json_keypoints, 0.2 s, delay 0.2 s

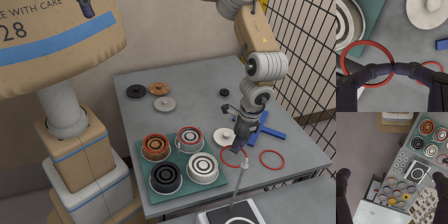R 282 -35 586, 0 0 -100, 0 100 0, 126, tips 0 -74 146, 0 74 147. L 397 387 88, 0 0 -100, -16 99 0, 0, tips 0 9 130, 0 -7 130. Base. Camera 660 -111 740, -57 45 -69, 63 78 -1
{"right": {"points": [282.2, -34.7, 705.9, 282.0, -108.1, 586.1, 282.0, 38.0, 585.8], "thumb": [0.0, -74.4, 146.1], "index": [0.0, 73.6, 146.7]}, "left": {"points": [396.8, 386.7, 207.8, 395.3, 396.4, 87.7, 398.6, 376.7, 87.8], "thumb": [0.0, 9.3, 129.8], "index": [0.0, -6.7, 130.3]}, "base": [0.0, 0.0, 0.000]}

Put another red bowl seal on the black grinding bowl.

{"right": {"points": [281.9, -34.6, 706.0, 281.8, -107.8, 586.1, 281.7, 38.3, 585.9]}, "left": {"points": [396.3, 345.3, 211.9, 397.6, 354.9, 91.8, 395.0, 335.1, 91.9], "thumb": [0.0, 5.6, 127.8], "index": [0.0, -2.0, 127.3]}, "base": [0.0, 0.1, 0.000]}
